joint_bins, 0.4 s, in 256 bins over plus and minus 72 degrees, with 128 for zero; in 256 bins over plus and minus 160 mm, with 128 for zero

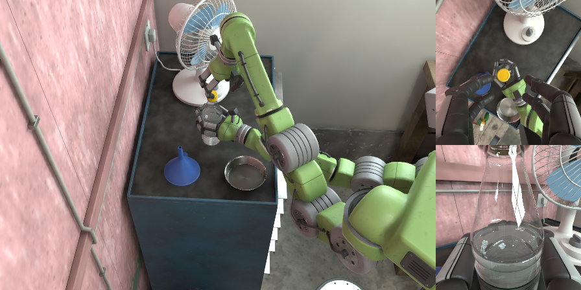R joints -30 5 54 44 126 20 -47, 741 115 111, 96 29 0, 29 -96 0, 0, tips 19 -7 144, 18 3 140, -18 5 141, -18 -4 141. L joints -10 58 65 8 118 150 -157, 668 94 271, 29 -5 -96, -25 -97 -2, 52, tips 18 34 147, 18 -34 147, -18 -34 147, -18 34 147. Torso joints 686. Camera -45 747 1215, 46 -42 -78, -67 -75 1

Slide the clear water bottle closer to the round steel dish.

128 122 128 134 128 128 128 0 128 128 127 128 129 128 128 128 128 128 128 128 128 152 91 126 124 133 134 106 128 128 128 128 128 128 128 128 128 128 128 128 130
